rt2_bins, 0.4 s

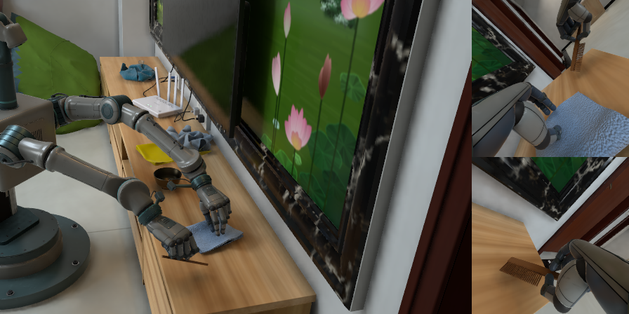R 823 -204 448, 30 -5 -95, 95 -10 31, 0, tips 18 36 105, 19 58 104, 7 32 70, -8 29 64, -17 30 57. L 806 28 403, 34 -12 -93, -77 53 -36, 29, tips 15 -26 122, 23 -69 123, 6 -70 123, -9 -31 79, -18 -32 70. Camera 1298 -1118 1256, -33 84 -44, 91 40 8

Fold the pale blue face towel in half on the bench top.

0 128 128 128 128 128 128 255 128 128 128 128 128 128 128 128 128 128 128 128 128 128 128 91 151 166 132 141 133 177 128 128 128 128 128 128 128 128 128 128 128 128 128 128 128
